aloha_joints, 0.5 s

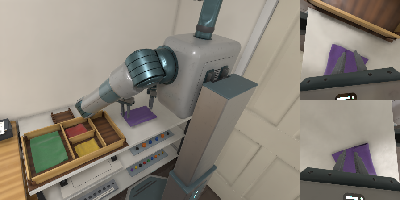R joints 56 39 -94 99 63 -70 6, 495 -201 45, -7 4 -100, -86 51 8, 32. L joints 42 19 -73 92 50 -89 6, 496 36 44, -7 -4 -100, 87 49 -8, 33. Torso joints 929. Base. Camera -319 550 855, 62 -56 -56, -60 -79 12
[0.734, 0.324, -1.282, 1.600, 0.866, -1.545, 0.108, 0.25, 0.976, 0.684, -1.644, 1.732, 1.098, -1.217, 0.100, 0.25, 0.929, 0.000, 0.000, 0.000]

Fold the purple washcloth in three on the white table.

[0.690, 0.337, -1.316, 1.662, 0.793, -1.545, 0.166, 0.29, 0.934, 0.689, -1.665, 1.785, 1.001, -1.216, 0.179, 0.28, 0.929, 0.000, 0.000, 0.000]
